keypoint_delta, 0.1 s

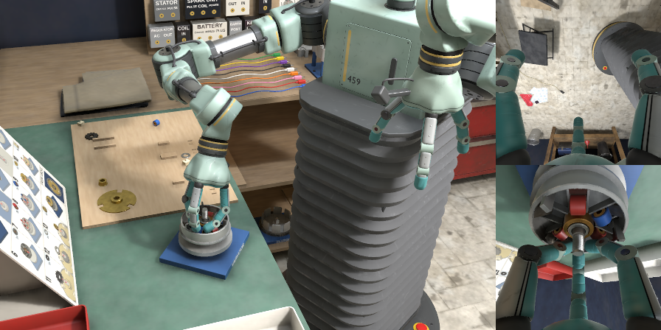R -87 727 895, -17 90 -41, 66 -20 -73, 12, tips 0 -16 145, 15 10 145, -7 4 145. L 287 468 769, 0 100 0, -73 0 68, 142, tips 0 82 147, 71 -41 147, -71 -41 147. Base. Camera 1601, 1 54 84, 100 -2 0

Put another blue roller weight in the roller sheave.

R500498499497501505503499498t500500500i501501500m500500500 L500500500500500500500500500
